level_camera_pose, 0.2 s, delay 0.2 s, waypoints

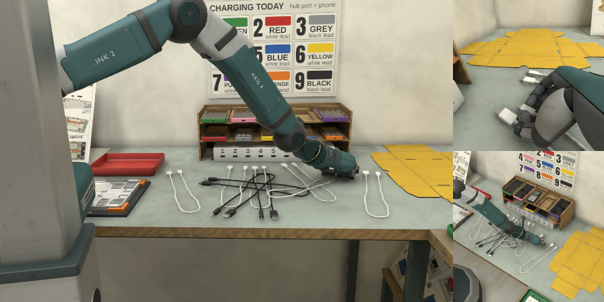R 290 360 946, 19 74 64, 96 0 -29, 3, tips 18 32 107, 19 58 109, 6 44 74. Base. Camera 1178, -1 29 96, 100 3 0
R573590486519574564596500471003t500500500i500500500m500500500 B500500500

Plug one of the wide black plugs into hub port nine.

R573590486519574564596500472000t502520487i504480486m500500497
